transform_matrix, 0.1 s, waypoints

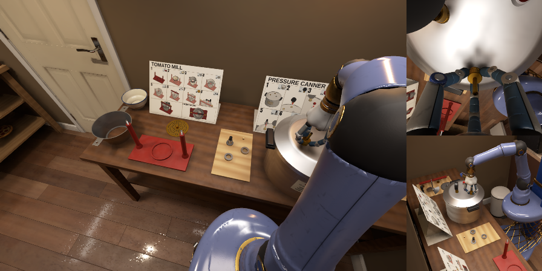R 456 -111 257, 0 0 -100, -100 7 0, 24, tips 0 -19 147, 18 10 147, -17 10 146. Base. Camera 14 168 734, 62 14 -78, 22 -98 0
matrix: -0.072 -0.997 -0.004 0.456 -0.997 0.072 -0.005 -0.111 0.005 0.003 -1.000 0.257; gripper: 0.024; thumb: 0.000 -0.019 0.147; index: 0.018 0.010 0.147; middle: -0.017 0.010 0.146
base: 0.000 0.000 0.000

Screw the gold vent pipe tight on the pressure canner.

matrix: -0.062 -0.998 -0.001 0.456 -0.998 0.062 0.004 -0.112 -0.004 0.001 -1.000 0.257; gripper: 0.031; thumb: 0.000 -0.023 0.147; index: 0.022 0.013 0.147; middle: -0.021 0.013 0.147
